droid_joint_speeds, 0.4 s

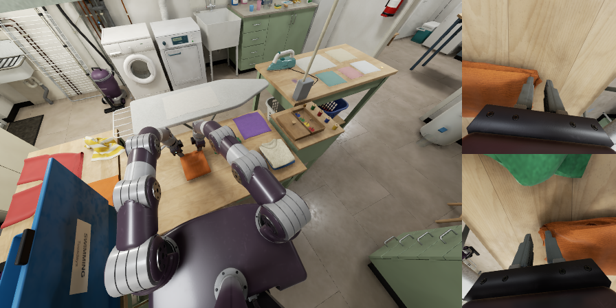R joints -17 86 1 40 10 41 -86, 635 9 838, 17 17 -97, -98 -9 -19, 27. L joints -4 78 1 57 12 36 -88, 621 123 837, 13 -14 -98, 98 13 11, 24. Torso joints 780. Base. Camera 12 -20 1643, 53 -16 -83, -29 -96 0

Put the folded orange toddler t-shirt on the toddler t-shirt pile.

[0.00, -0.12, 0.07, 0.11, 0.00, -0.16, -0.02, 0.72, 0.01, -0.07, 0.02, 0.05, -0.04, -0.09, 0.08, 0.75, 0.000, 0.000, 0.000, 0.000]
